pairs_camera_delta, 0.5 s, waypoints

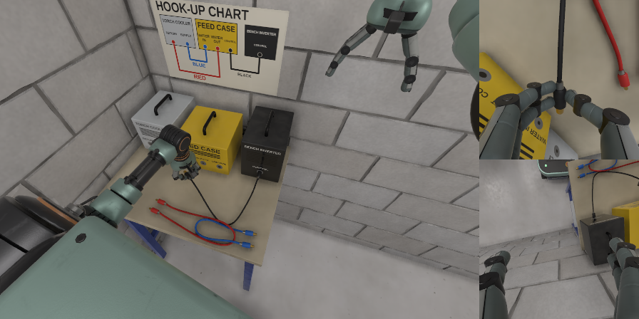R 268 -176 451, 0 65 76, -88 -36 31, 126, tips 0 -75 146, 12 74 147, -12 74 147. L -200 62 841, -4 53 85, -82 47 -33, 10, tips 0 15 144, 12 -12 146, -12 -12 146. Base. Camera 1603, 0 -64 -77

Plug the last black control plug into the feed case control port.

R: position x=+0 y=+0 z=+0 rotation rx=+0.1 ry=+0.0 rz=+0.0 | L: position x=+55 y=+8 z=+5 rotation rx=-2.0 ry=+21.3 rz=+27.6 grip=-10 thumb thumb_x=+0 thumb_y=-18 thumb_z=-8 index index_x=+0 index_y=+15 index_z=-6 middle middle_x=+0 middle_y=+14 middle_z=-6 | base forward=+0 left=+0 turn_left=+0.0
